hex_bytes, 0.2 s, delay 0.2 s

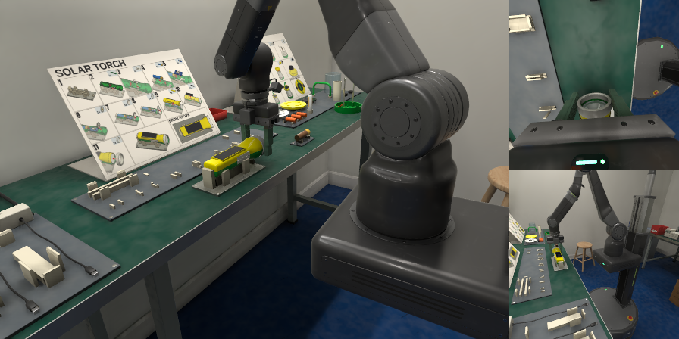R -9 332 871, 0 100 0, 80 0 -59, 57. Base. Camera 370, -2 41 91, 100 5 0

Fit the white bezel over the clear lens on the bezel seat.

7F78017FD80080080092B800800800
